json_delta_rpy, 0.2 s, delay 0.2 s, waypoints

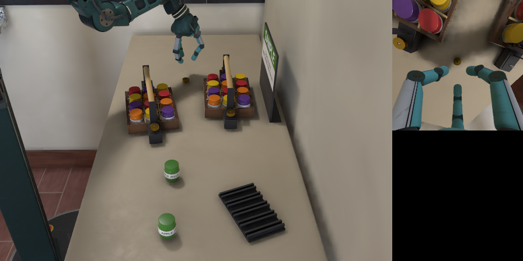R 546 126 948, -2 0 -100, -89 45 1, 42, tips 0 -29 152, 25 14 152, -26 15 152. Base. Camera -4 -1166 1632, 34 74 -59, 91 -42 -1

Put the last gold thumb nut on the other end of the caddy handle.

{"arm": {"position": {"x": 0.9, "y": 0.2, "z": -45.7}, "rotation": {"roll": 0.2, "pitch": -0.6, "yaw": -0.2}, "thumb": {"thumb_x": 0.0, "thumb_y": -0.1, "thumb_z": 0.0}, "index": {"index_x": -0.1, "index_y": 0.3, "index_z": 0.0}, "middle": {"middle_x": -0.4, "middle_y": -0.4, "middle_z": 0.0}}, "base": {"forward": 0.2, "left": 0.0, "turn_left": 0.0}}
